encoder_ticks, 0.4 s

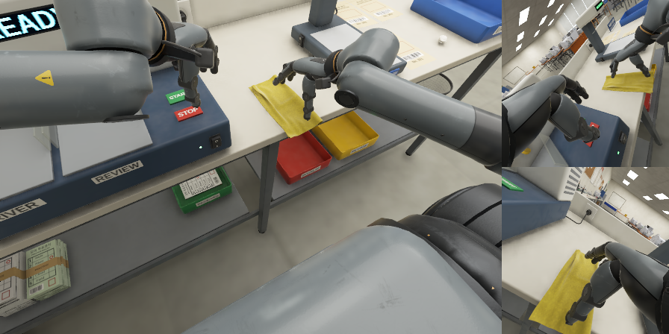R joints -21 72 12 131 54 -49 36, 503 -362 853, 16 15 -98, 99 3 17, 96, tips 17 -18 120, 29 109 122, 6 110 124, -18 109 120. L joints 105 49 -87 124 59 -52 75, 485 -132 991, 13 -12 -98, -75 64 -17, 64, tips 17 -7 123, 27 -87 125, 6 -87 125, -13 -40 67. Torso joints 530. Head -28 56. Camera 113 -34 1273, 50 -26 -83, -47 -88 0
1805,2871,2183,3537,2666,1492,2461,96,17,-18,120,29,109,122,6,110,124,-18,109,120,3239,2607,1064,3463,2717,1451,2902,64,17,-7,123,27,-87,125,6,-87,125,-13,-40,67,530,1729,2684

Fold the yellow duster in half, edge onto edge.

1592,2668,2307,3634,2649,1683,2315,81,17,-4,124,27,91,125,6,90,125,-17,91,121,3239,2607,1064,3463,2716,1450,2902,64,17,-6,124,28,-87,125,6,-87,125,-13,-41,66,530,1731,2684
